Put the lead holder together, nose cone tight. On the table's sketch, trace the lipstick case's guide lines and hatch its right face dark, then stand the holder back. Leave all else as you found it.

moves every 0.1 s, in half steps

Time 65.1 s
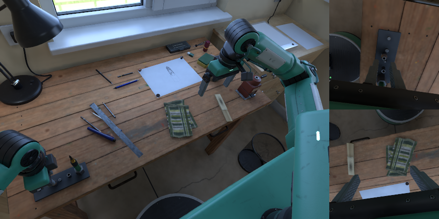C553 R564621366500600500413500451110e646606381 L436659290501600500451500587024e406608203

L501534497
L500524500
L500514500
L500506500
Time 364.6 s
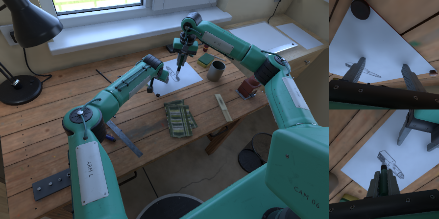C553 R543653435499600499400499502014e622607386 L519672426522582553408500538079e463619316

R509506509
R507506507
hold
R502500500
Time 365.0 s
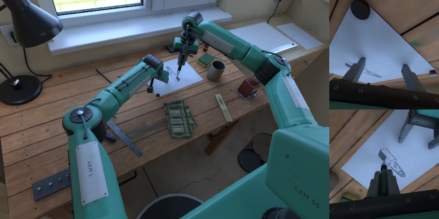C553 R544653436499600499400499502014e622607386 L519672426522582553408500538079e463619316

R500496498
R493496491
R484496483
R485498481
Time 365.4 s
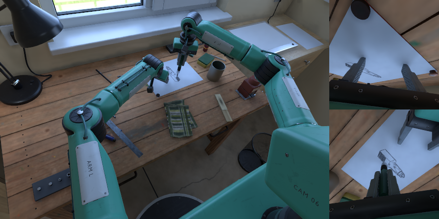C553 R543653435500600500400500502014e622607387 L519672426522582553408500538079e463619316

R490500484
R496504489
R497504495
R498506498
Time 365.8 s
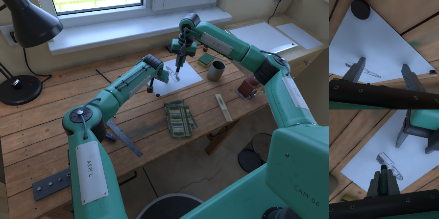C553 R541653433500600501400500502014e621607387 L519672426522582553408500538079e463619316

R500506500
R503506505
R507506507
R507506507
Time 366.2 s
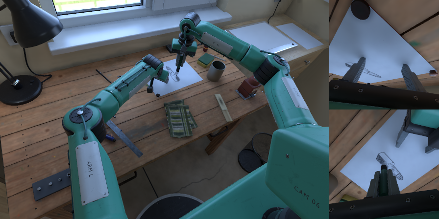C553 R542653434500600500400500502014e621607387 L519672426522582553408500538079e463619316

R509506509
R509506509
R509506509
R509506509
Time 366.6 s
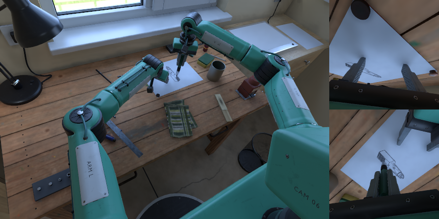C553 R543653435499600499400499502014e622607386 L519672426522582553408500538079e463619316

R509506509
hold
hold
R504500503
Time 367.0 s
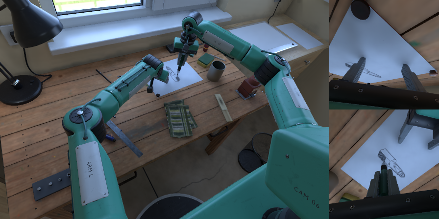C553 R544653436499600499400499502014e622607386 L519672426522582553408500538079e463619316

R502496500
R493496493
R484496485
R485498481
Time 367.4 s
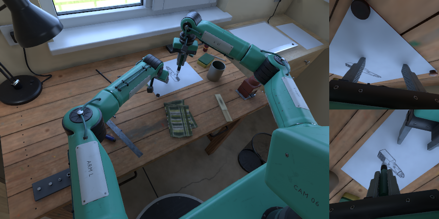C553 R542653435500600500400500502014e621607387 L519672426522582553408500538079e463619316

R490500484
R496504489
R499506494
R501506496
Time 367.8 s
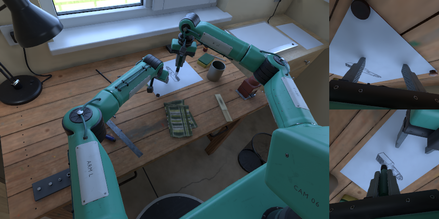C553 R541653433500600501400500502014e621607387 L519672426522582553408500538079e463619316

R502506500
R504506503
R505506507
R507506509
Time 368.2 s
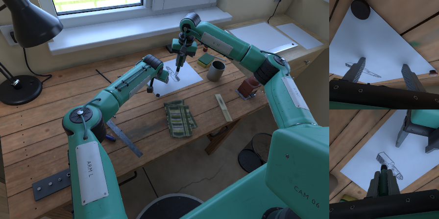C553 R542653434500600500400500502014e621607387 L519672426522582553408500538079e463619316

R509506509
R509506507
R509506507
R509506509
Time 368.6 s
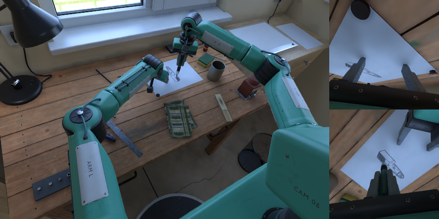C553 R543653435499600500400499502014e622607386 L519672426522582553408500538079e463619316

R509506509
R507506507
hold
R502502500
